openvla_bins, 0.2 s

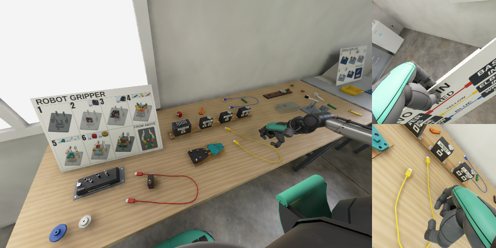R 388 87 623, 7 78 62, -42 -54 73, 13, tips 18 27 106, 18 67 107, 7 43 74, -10 40 66, -22 40 59. L -608 275 -88, 12 72 68, 99 -3 -15, 0, tips 14 -38 124, 19 -51 125, 4 -51 124, -13 -50 122, -27 -54 109. Base. Camera 536, 3 -72 -69

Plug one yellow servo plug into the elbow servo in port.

117 120 134 134 147 148 34 128 128 128 128 128 128 128 128 128 128 128 128 128 128 128 128 128 128 128 128 128 0 128 128 128 128 128 128 128 128 128 128 128 128 128 128 128 128 128 128
